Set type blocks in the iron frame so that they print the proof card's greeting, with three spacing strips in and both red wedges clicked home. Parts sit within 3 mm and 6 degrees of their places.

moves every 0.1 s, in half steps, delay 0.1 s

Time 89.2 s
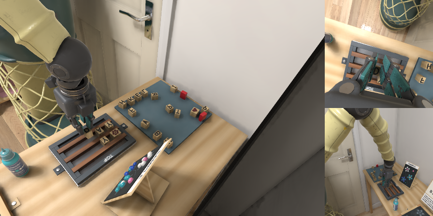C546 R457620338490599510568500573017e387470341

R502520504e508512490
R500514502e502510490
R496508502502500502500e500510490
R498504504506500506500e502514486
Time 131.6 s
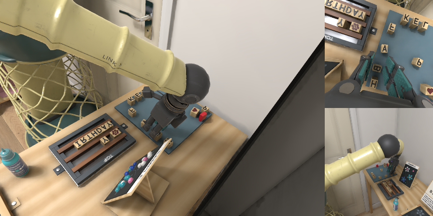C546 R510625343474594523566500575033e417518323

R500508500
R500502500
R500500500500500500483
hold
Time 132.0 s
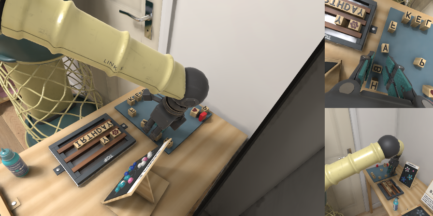C546 R510627343474594523566500575033e418519323

hold
hold
hold
R500500500500500500491
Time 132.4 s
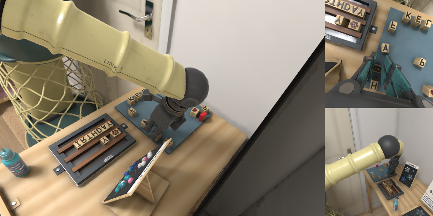C546 R510627343474594523566500575023e418519323

hold
hold
R500472502
R498446502e484474502
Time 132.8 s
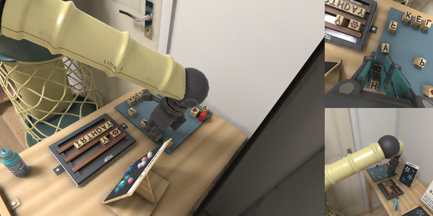C546 R510626343474594523566500575023e418519322

R492444500498494500500e482474499
R476462495498484502500
R446478484496462504500
R415488474494438504500
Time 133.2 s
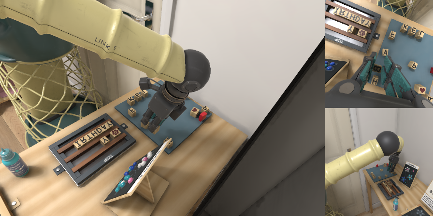C546 R507616342472594519559501581023e414514322

R393494465490422504500e441464480
R381500461488414504500e427462478
R375504458486408504500e411458475
R373502458486408502500e397460473
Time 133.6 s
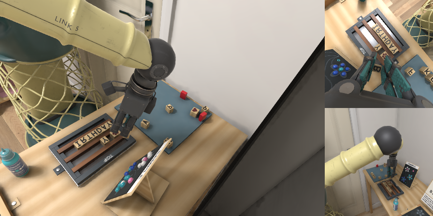C546 R483616334467594493504509600023e401506318

R373504460488412500500e383466471
R379510465488416498500e373476468
R399516473490430496500e387490473
R424518482494448498500e409500477
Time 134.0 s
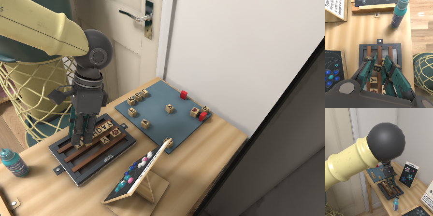C546 R457618326482593467444518581023e376499312

R456512491496468500500e444504486
R480504495498484500500
R492500498
hold
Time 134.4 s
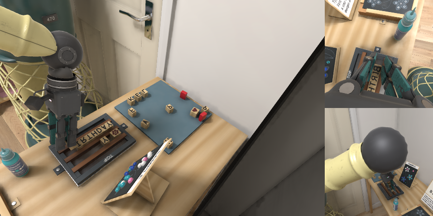C546 R449620324491592462428521567023e362499308

R500500502
hold
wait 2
R500508498
R500516498
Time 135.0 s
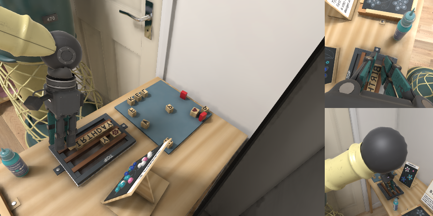C546 R448620324491592462429521567023e362499308

R500518500
R500512502
R498508502502498502500
R498504502506498506500
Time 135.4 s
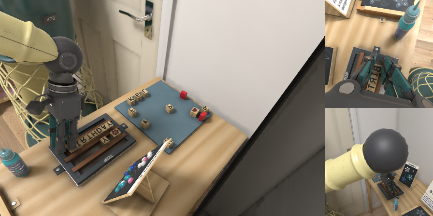C546 R448623324490592462428520567023e363500308

R502506498512500512500
R506510496517500519500e516522490
R506512496517500519500e520522491
R506514496514500514500e524516497
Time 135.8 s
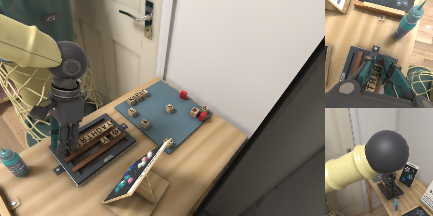C546 R449624323483594469427509568023e365503307

R504510500e516510498
R504506504502500502500
hold
hold
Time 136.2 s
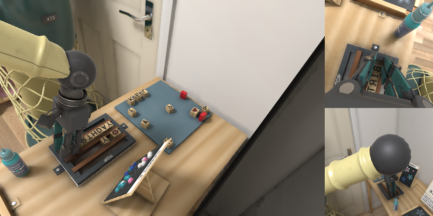C546 R450627323477594475427500568023e369505306

R500500502500500500514
R500500502500500500507
hold
hold
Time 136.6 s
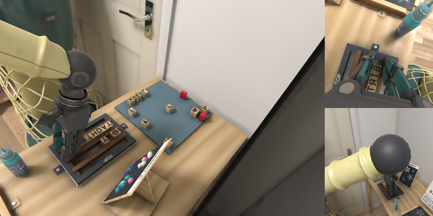C546 R450627323477594475427500568037e369505306

hold
hold
R502484500
R504470502
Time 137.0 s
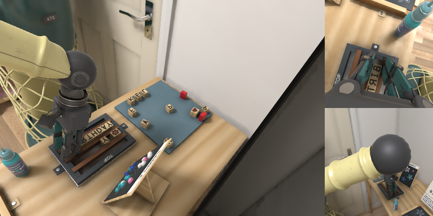C546 R450627323477594475427500568030e369505306

R506466504500498500500
R512470504500496500505
R532478511500488500500e518494509
R555486520500478500500e542498511
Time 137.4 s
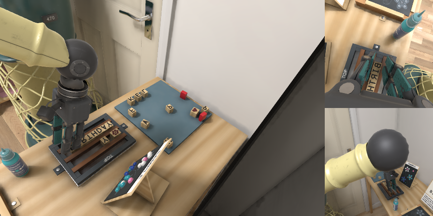C546 R452620323478594475425500566033e368501308

R583494530500468502497e570500518
R605500539500458500500e589504527
R623502548500450500500e599508531
R635500552500446498500e601512535
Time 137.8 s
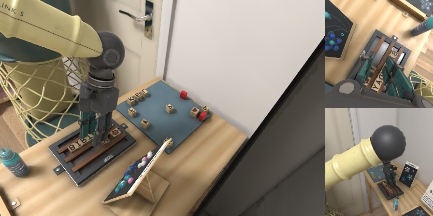C546 R475619332486594469408499539032e387502314

R639500554500444498500e599516539
R639500554500444498500e593520539
R637496550500444498500e587522539
R637496550500444498500e581526538
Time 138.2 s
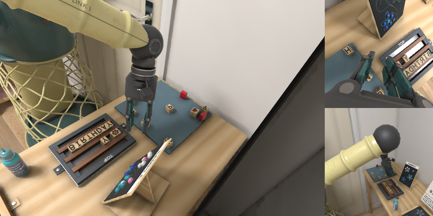C546 R501619342497594466400499505032e403505320

R637498550500444498500e579532538
R637498550500446496500e575536538
R631500546500448496500e569538538
R621506541500452496500e565544536
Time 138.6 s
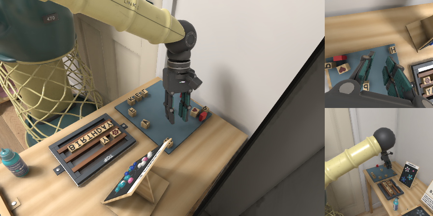C546 R530618353511594468406499465032e421512329

R603506535500460496500e553538532
R581506528498466498500e541534525
R559506522498474498500
R540508515500482498500
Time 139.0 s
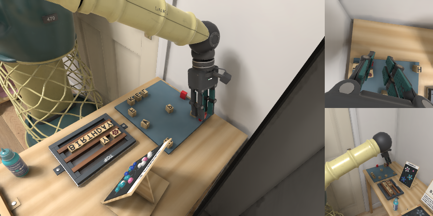C546 R551620361519594473420499440032e434520337

R522504507500490496500
R510502502
hold
hold
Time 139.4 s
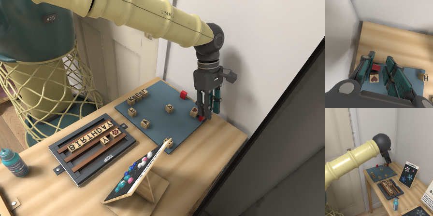C546 R555621362522594474424500435032e437523339

hold
hold
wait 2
R500510500500498500500
R500520498
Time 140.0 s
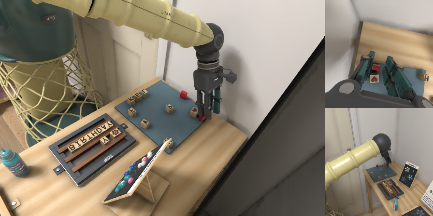C546 R555621362522594474424500435032e437523339

R500524498500498500500
R500520500
R500512502
R500506500e500510496
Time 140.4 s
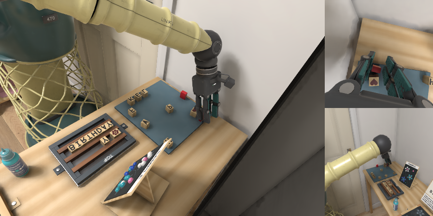C546 R555626362523594474425500434032e438525339

R500502500
hold
hold
R500500502500500500483
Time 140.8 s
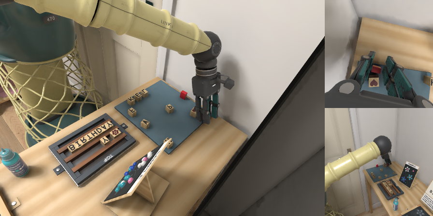C546 R555626362523594474425500434032e438526338

hold
hold
hold
hold
R500500500500500500491
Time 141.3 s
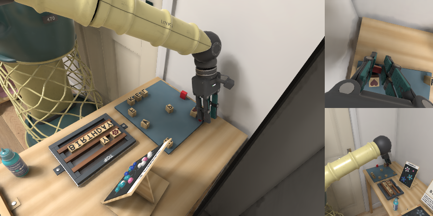C546 R555626362523594474425500434022e438526338

hold
hold
R498472500
R498446498
